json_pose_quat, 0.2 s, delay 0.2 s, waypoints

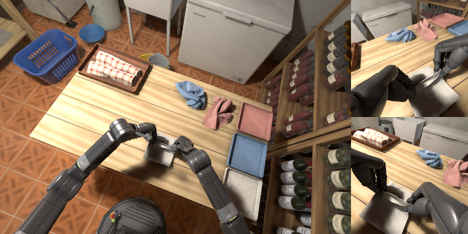R 565 -51 53, -24 40 -89, 97 12 -21, 0, tips 13 40 126, 19 52 126, 3 49 127, -13 47 121, -27 49 109. L 568 51 53, -25 -38 -89, -97 12 22, 0, tips 17 -36 126, 25 -50 126, 3 -49 127, -13 -47 121, -27 -49 109. Base. Camera 385 -48 858, 39 5 -92, 34 -93 9
{"right": {"position": [0.565, -0.051, 0.053], "rotation": [0.231, -0.658, -0.714, -0.065], "gripper": 0.000, "thumb": [0.013, 0.040, 0.126], "index": [0.019, 0.052, 0.126], "middle": [0.003, 0.049, 0.127], "ring": [-0.013, 0.047, 0.121], "little": [-0.027, 0.049, 0.109]}, "left": {"position": [0.568, 0.051, 0.053], "rotation": [0.226, 0.660, -0.714, 0.058], "gripper": 0.000, "thumb": [0.017, -0.036, 0.126], "index": [0.025, -0.050, 0.126], "middle": [0.003, -0.049, 0.127], "ring": [-0.013, -0.047, 0.121], "little": [-0.027, -0.049, 0.109]}, "base": [0.000, 0.000, 0.000]}

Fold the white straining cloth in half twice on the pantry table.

{"right": {"position": [0.571, -0.052, 0.049], "rotation": [0.237, -0.660, -0.711, -0.056], "thumb": [0.016, 0.059, 0.120], "index": [0.021, 0.041, 0.122], "middle": [0.005, 0.043, 0.123]}, "left": {"position": [0.574, 0.053, 0.049], "rotation": [0.232, 0.660, -0.713, 0.050], "thumb": [0.017, -0.057, 0.119], "index": [0.020, -0.040, 0.122], "middle": [0.005, -0.042, 0.123], "ring": [-0.013, -0.048, 0.122]}}
